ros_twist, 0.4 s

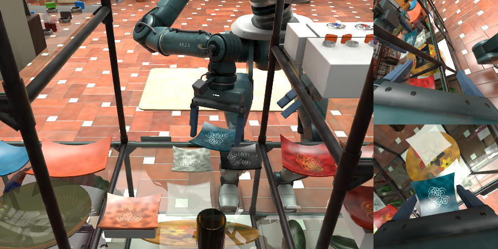R 447 -240 85, 23 -8 -97, -38 -92 -2, 99. L 322 -46 91, 24 -75 -62, -68 32 -66, 110. Camera 1114 -291 538, -85 -2 -53, -2 100 -1

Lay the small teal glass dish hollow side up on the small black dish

right_twist: {linear: {x: -0.027, y: 0.130, z: -0.062}, angular: {x: -0.02, y: 0.00, z: 0.62}}
right_gripper: {position: 0.093}
left_twist: {linear: {x: 0.021, y: -0.005, z: -0.024}, angular: {x: -0.24, y: 0.37, z: 0.41}}
left_gripper: {position: 0.110}
